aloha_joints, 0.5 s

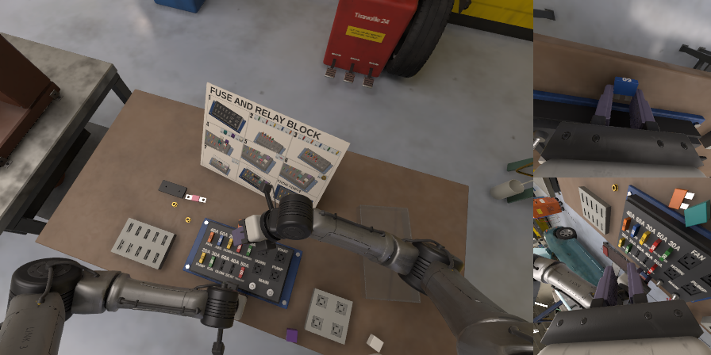R joints 17 25 -54 122 49 -68 63, 314 32 1023, 0 71 -71, 0 -71 -71, 19. L joints 45 30 -118 121 27 -76 -98, 173 101 866, 0 0 -100, 48 88 0, 28. Torso joints 537. Base. Head -11 69. Camera 215 -11 1660, 36 -7 -93, -20 -98 0
[0.778, 0.522, -2.066, 2.107, 0.479, -1.325, -1.713, 0.30, 0.297, 0.430, -0.949, 2.123, 0.864, -1.194, 1.104, 0.20, 0.537, 0.000, 0.000, 0.000, -0.197, 1.199]

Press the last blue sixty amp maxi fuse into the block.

[0.770, 0.799, -1.846, 2.295, 0.550, -1.178, -1.401, 0.00, 0.311, 0.352, -0.980, 2.075, 0.813, -1.206, 1.125, 0.20, 0.537, 0.000, 0.000, 0.000, -0.198, 1.199]
